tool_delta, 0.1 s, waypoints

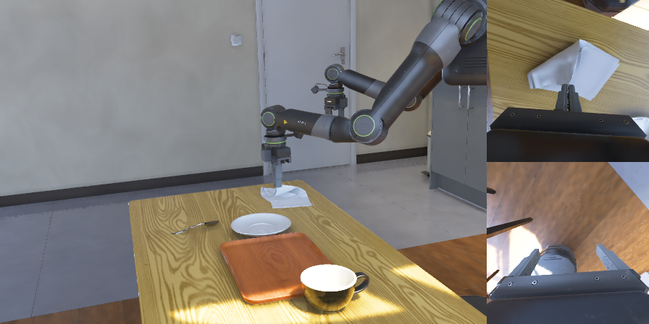R 341 386 2027, 0 100 0, 52 0 86, 110. L 80 467 1566, 1 100 0, 41 -1 -91, 2. Camera 1271, -1 24 97, 100 6 0

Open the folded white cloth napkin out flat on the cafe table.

R500500500500500500500 L521487481495493514499
